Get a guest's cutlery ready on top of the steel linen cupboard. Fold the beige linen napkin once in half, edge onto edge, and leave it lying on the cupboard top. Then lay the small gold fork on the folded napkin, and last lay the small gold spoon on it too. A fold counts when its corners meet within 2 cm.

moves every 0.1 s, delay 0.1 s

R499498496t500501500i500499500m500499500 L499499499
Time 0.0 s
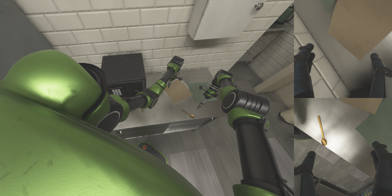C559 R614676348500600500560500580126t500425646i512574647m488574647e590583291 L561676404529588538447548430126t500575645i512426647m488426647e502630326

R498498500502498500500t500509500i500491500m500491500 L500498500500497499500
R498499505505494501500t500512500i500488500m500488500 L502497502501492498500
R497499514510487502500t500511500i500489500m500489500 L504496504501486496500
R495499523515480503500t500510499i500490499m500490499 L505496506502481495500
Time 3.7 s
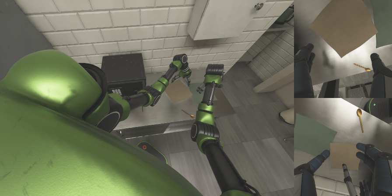C559 R607653362500600500419500441060t500461645i512538646m488538646e570627273 L574669390500600500594500467126t500575645i512426647m488426647e505626328

hold
R499498497 L499499498
L499498497
hold
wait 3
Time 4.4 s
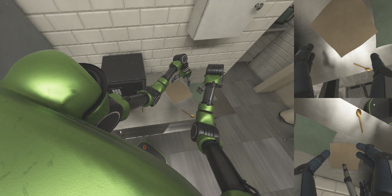C559 R607653361500600500419500441060t500461645i512538646m488538646e570627273 L574669390500600500594500467126t500575645i512426647m488426647e505627328

R500501499 L499501499
R500506499e501505502 L499506499e501505502
R499514498e501514502 L499514499e501513502
R499524498e501523501 L500524498e501522502
R500531499e500527500 L500531499e501526501
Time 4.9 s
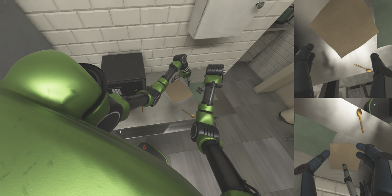C559 R607653361500600500419500441060t500461645i512538646m488538646e570626273 L574669390500600500594500467126t500575645i512426647m488426647e505626328

R500533499e501528500 L500533499e501527501
R500531499e501528500 L500531499e501527501
R500529498e501528501 L500529499e501527502
R499528498e501528501 L499527498e501527502
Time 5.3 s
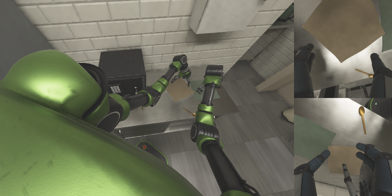C559 R607654361500600499419500441060t500461645i512538646m488538646e570626272 L574671390500600500594500467126t500575645i512426647m488426647e505626328

R499524498e501526502 L499524498e501526502
R500517499e501521503 L499516498e501521502
R500508499 L500508499
L500502499
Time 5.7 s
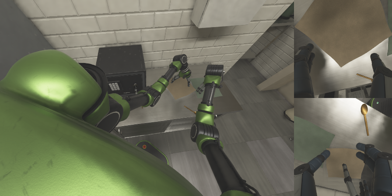C559 R607653361500600500419500441060t500461645i512538646m488538646e570627273 L574669390500600500594500467126t500575645i512426647m488426647e505627328

hold
hold
L500507498
L501516499
L501528499500499499500
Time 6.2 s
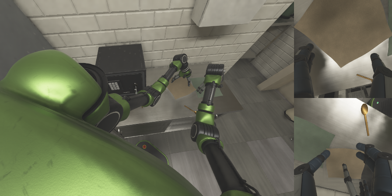C559 R607652361500600500419500441060t500461645i512538646m488538646e570627273 L574670390500600500594500467126t500575645i512426647m488426647e505627328

L502535499
L501535499
L500529499
L500522498500500500500
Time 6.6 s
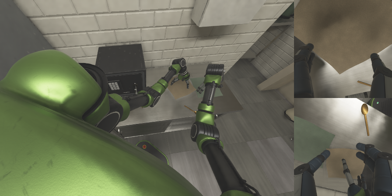C559 R607653361500600500419500441060t500461645i512538646m488538646e570627273 L575679390500600500595500468126t500575645i512426647m488426647e504628327

L500517498
L500514498
L500512499
L499509499
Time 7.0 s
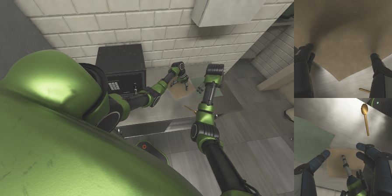C559 R607653361500600500419500441060t500461645i512538646m488538646e570627273 L575686390500600500595500468126t500575645i512426647m488426647e505627327

hold
hold
hold
L499502498
L499504498
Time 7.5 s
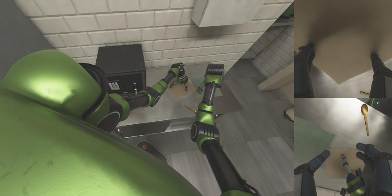C559 R607653361500600500419500441060t500461645i512538646m488538646e570627273 L575688390500600500595500468126t500575645i512426646m488426646e505627328

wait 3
L495503491500499500500
L491503484500497500500m500501501
L486503475499495500500i500501501
L483503469499494500500t500498501m500502501
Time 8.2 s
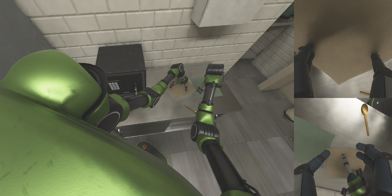C559 R607653361500600500419500441060t500461645i512538646m488538646e570627273 L574688389500600500595500469126t500576645i512425646m488425646e504629326

L481503466499493500500i500502501m500503501
L480503465500493500500i500503501m500504501
L480503465500493500500t500498501
L481503465499493500500
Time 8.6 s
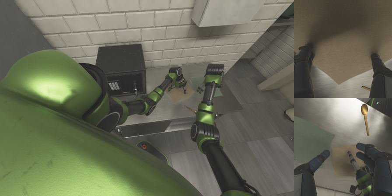C559 R607652361500600500419500441060t500461645i512538646m488538646e570627273 L569688380500600500597500476126t500576645i512425647m488425646e497638317

L482503468499493500500
L485503472499494500500
L489503480
Li500502500
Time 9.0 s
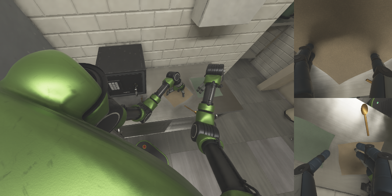C559 R607653362500600500419500441060t500461645i512538646m488538646e570627273 L564688370500600500599500483126t500575645i512426647m488426646e491645308

L497499495
L498494497
L499486498m500502501
L499478499i500500501
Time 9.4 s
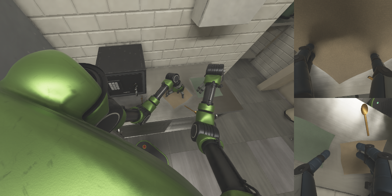C559 R607653362500600500419500441060t500461645i512538646m488538646e570627273 L562687367500600500599500484126t500575646i512428647m488427647e489646305

L500480499t500500499i500499500m500499500
Li500499500
Lt500501499
Lt500501500i500499500
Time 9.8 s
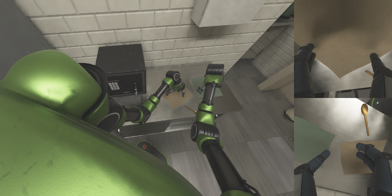C559 R607652361500600500419500441060t500461645i512538646m488538646e570627273 L562682367500600500599500484126t500574645i512427647m488427647e490646306

hold
L499499499
R496500499 L499495499
R489501500 L499487499
R479502502t500501500i500499500m500499500 L499476502500498500500
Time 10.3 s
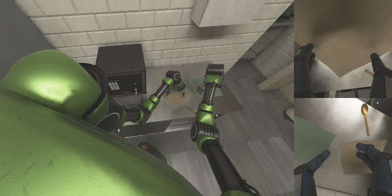C559 R607653361500600500419500441060t500461645i512538646m488538646e570627273 L562682367500600500599500484126t500575645i512426647m488426647e490646306

R468503504501501500500t500509499i500493500m500493500 L499466508500494500500
R465503505t500503500i500497500m500497500 L499462516500489500500t500492500i500509500m500508500
R467503504t500509498i500493499m500493499 L498463525500483500500t500488500i500512500m500512500
R476502503500501500500t500520495i500484497m500484497 L497468533500479500500t500489500
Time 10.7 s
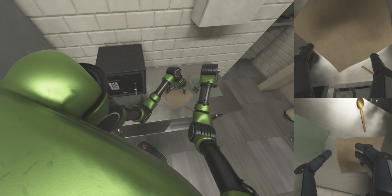C559 R599654363500600500419500442051t500466645i512534646m488534646e566628273 L562673370500600500599500490126t500573646i512428647m488428647e491645308

Rt500505500i500496500m500496500 L497474539500477500500t500489499i500510499m500510499
Rt500494502i500503501m500503501 L497479542500477500500t500489499i500510499m500510499
L497481543501477500500t500489500i500511500m500511500
L497482544501477500500t500488500i500512500m500512500
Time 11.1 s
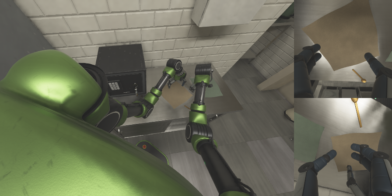C559 R593654364500600500418500442037t500474644i512528646m488528646e564628273 L561664381500600499599500513098t500558645i512443647m488443647e495640315

L497482543501476500500t500487500i500512500m500512500
L497482543501477500500t500488500i500512500m500512500
L496483542501477500500t500488500i500512500m500512500
L497484538501480500500t500499500i500501500m500501500
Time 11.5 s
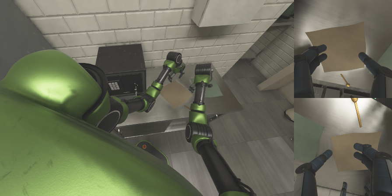C559 R593654364500600500418500442049t500466646i512533646m488533646e563628273 L560658397500600500591500541067t500542645i512458647m488458647e498633325

L498487530501483500500t500490499i500507499m500507499
L499490520501489500500t500497500i500503500m500503500
L499494510t500495500i500505500m500505500
L499497503t500494499i500505500m500505500
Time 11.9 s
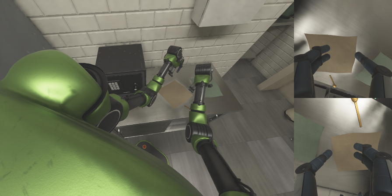C559 R593654364500600500418500442049t500466646i512533646m488533646e563628273 L560654407500600500582500557054t500535645i512464646m488464646e500628329

L499499500500499500500t500482496i500513498m500513498
Lt500497500i500503500m500503500
L500499499t500505501i500499500m500498500
Li500495501
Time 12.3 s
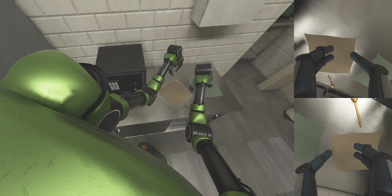C559 R593654364500600500418500442049t500466646i512533646m488533646e563628273 L559654408500600500582500558036t500525644i512472646m488472646e500628330

hold
Rt500502500i500498500m500498500 Lt500499500i500501500m500501500
R501505500t500510500i500490500m500490500 L503505499501499500500t500489500i500510500m500510500
R503514503t500512500i500488500m500488500 L506513501501498500500i500512500m500511500
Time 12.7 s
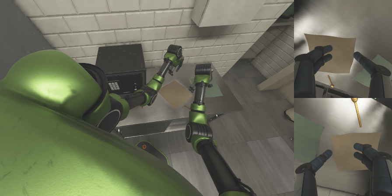C559 R593654364500600500418500442048t500467646i512532647m488532647e563628273 L559654408500600500581500558047t500532645i512468646m488468646e500628330

R508529508t500512500i500489500m500489500 L512528504500495501500t500490500i500511500m500511500
R512543512t500507498i500495499m500495499 L518542507500493501500t500495499i500504500m500503500
R514554514500499499500t500502500i500499500m500499500 L521553508500491500500t500500501
R513560513t500506498i500496499m500496499 L521559508501491500500t500496499i500503499m500503499
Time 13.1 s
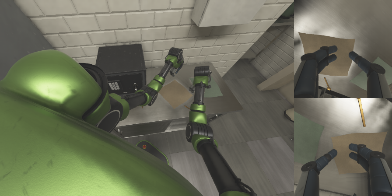C559 R595662366500600500418500442025t500479645i512521646m488521646e564627274 L563661410500600500579500561025t500521645i512479646m488479646e501628330

R510555510t500515495i500489497m500489497 L517555505501492500500t500485495i500512497m500512497
R506544506t500499500i500501500m500501500 L511545502501494500500t500499500i500502500m500503500
R503532502t500495502i500501501m500501501 L505533500t500493498i500506499m500505499
R501523499 L502524499t500507503i500495502m500496502
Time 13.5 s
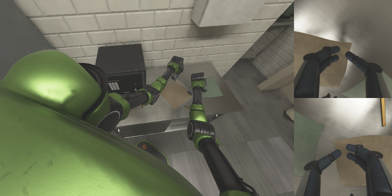C559 R598680370500600499419500442009t500488642i512515645m488515645e565625275 L568679412499600499573501568010t500513643i512486645m488485645e504625330

R500518499 L501519499
R500516498 L500516499t500506502
R500512499 L500512498
hold
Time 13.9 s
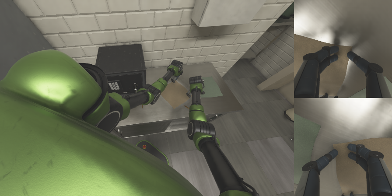C559 R599687371501600500419500442022t500480646i512519646m488519646e566625276 L569687412499600500572500569021t500519645i512482647m488481646e505625330

hold
hold
Rm500501500
Ri500501500 Lt500501500
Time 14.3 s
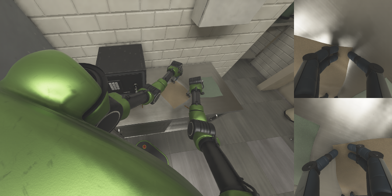C559 R599688371501600500419501442021t500480645i512518646m488519646e566625277 L569688413500600501572500569021t500519645i512482646m488481646e505625331

Rt500501500i500500501m500499500 Lt500499500i500501500m500501500
R498503497t500512496i500492498m500491498 L499503497t500490497i500508498m500508498
R497503497t500522490i500483494m500483494 L498502495t500480491i500516494m500516494
R495503496t500529484i500477490m500476490 L497502494t500472485i500523490m500523490
R495501497t500523487i500481491m500481491 L496500494t500477486i500520491m500520491
R494499496t500515492i500485494m500486494 L496498494t500484491
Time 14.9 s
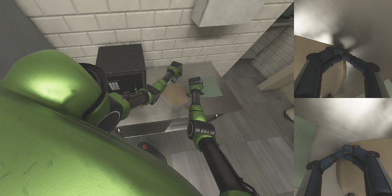C559 R598689370501600500419500442000t500497638i512507642m488505642e565626275 L569689411499600500572500569000t500504639i512494642m488494642e504626329

R494498496i500485494 L496498493i500514494m500514494
R495499496t500514492m500487494 L497498493m500514494
R496499497t500516491i500484492m500486493 L497499494t500484491m500515493
Ri500484492m500486493 Lt500483491i500514493
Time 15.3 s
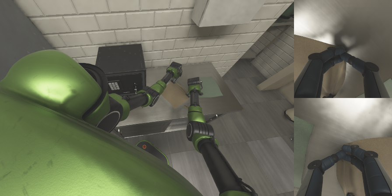C559 R596689370501600500419501442000t500498639i512506643m488504642e564627275 L568688410499600500572500569000t500504639i512495642m488494643e503628328

R498499498 Li500515493m500515493
Rm500485493 Lt500483490m500516493
Rt500516491i500483492
Rm500485492 Lt500482489i500516492m500517492
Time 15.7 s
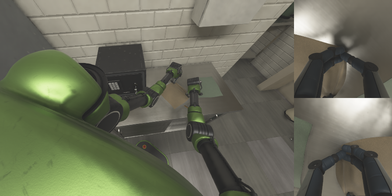C559 R596688370501600500419501442000t500498639i512505643m488504643e564627274 L567688409500600500572500569000t500503640i512495643m488494643e503629327

Rt500517490m500485492
Ri500482491
Rm500484491
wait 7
R497495498 L499495496
R494491498 L497490493
R491486497 L496485490501501501500
R489483496 L494482488502501501500t500481489
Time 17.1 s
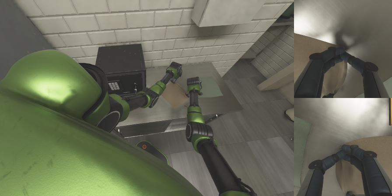C559 R594686369501600500419501442000t500498639i512505644m488504643e563627273 L566686408499600500572500569000t500503640i512496643m488495644e502630326

R486478492 L490478487502501502500m500517491
R484473490t500518490 L486474486
R481469487 L482470485501501502500i500517491m500518491
R479468484t500518489 L479468483
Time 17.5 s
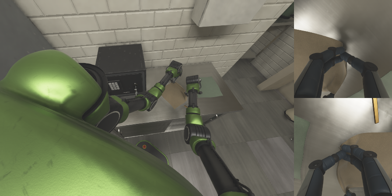C559 R589679367501600500419501442000t500499640i512506644m488504644e561630271 L563679404498600502573500568000t500503640i512496644m488494644e499634322

R477468482i500481490m500483491 L477468482501500502500
R476469481 L476469481t500481488
R475470480 L475470480501499501500
R474472480 L474472480
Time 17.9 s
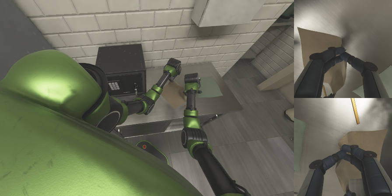C559 R583670362501600500419501442000t500499640i512506644m488504644e559633268 L556670399497600504573500568000t500503640i512496644m488494644e496638319

R476476482 L476476481501499501500
R480481484 L479480484
R487488489 L486487489
hold
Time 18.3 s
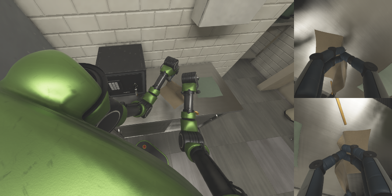C559 R576663357501600500419501442000t500499640i512505644m488504644e555636265 L549663394496600505572499569000t500503640i512496644m488494644e492641315

hold
L500499498
hold
hold
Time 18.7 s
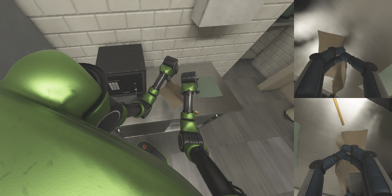C559 R575662356501600500419501442000t500499640i512505644m488504644e555636265 L548662393496600505572500569000t500503640i512496644m488494644e492642314

R499499498
hold
R499500498 L499500498
R496505494 L495505495
R491511488500500501500 L489511491500499500500
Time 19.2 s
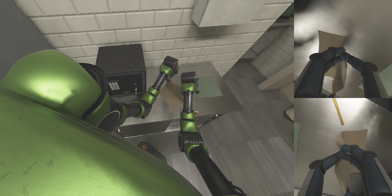C559 R575662356501600500419500442000t500499640i512505644m488504644e555636265 L548662393496600505572500569000t500503640i512496644m488494644e491642314

R485518481 L482518487
R480523477 L478523483499498500500
R478527475 L475527481499498500500
R478529475 L475530481499497500500
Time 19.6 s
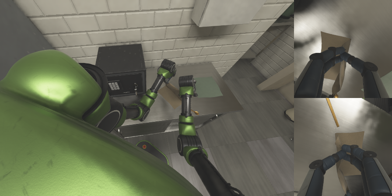C559 R570668351500600500419500442000t500499640i512505644m488504644e552641258 L542668389496600504571500570000t500503640i512496644m488494644e486646308

R479531475 L475531482
R481531477 L476532483500497500500
R483529479 L479529484
R485525482 L483525486500498500500
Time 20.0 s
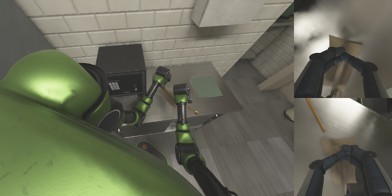C559 R563678344500600500419500442000t500499640i512505644m488504644e550646249 L535678384496600503569500572000t500503640i512496644m488495644e479651300

R488521485 L486520489500498500500
R490517488 L489516491
R494511492 L493510494
L496505497500499500500
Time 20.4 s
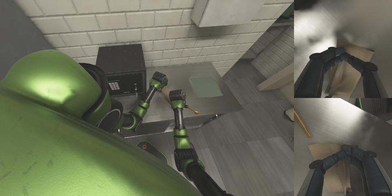C559 R559685340500600500419500442000t500499640i512505644m488504644e549648245 L530685381496600503568500573000t500503640i512496644m488495644e476652295

hold
hold
L500499499
hold
